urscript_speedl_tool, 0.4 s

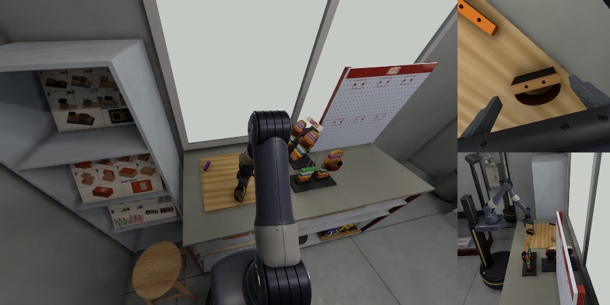R 89 740 503, 0 100 0, -36 0 -93, 110. Base. Head -12 43. Camera 843, 0 68 73, 100 0 0

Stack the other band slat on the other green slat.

speedl(in_tool([-0.013, 0.004, 0.021, 0.00, 0.01, 0.03]), a=5)
rq_move(0)
set_base([0.000, 0.000, 0.000])
set_head([0.00, 0.00])
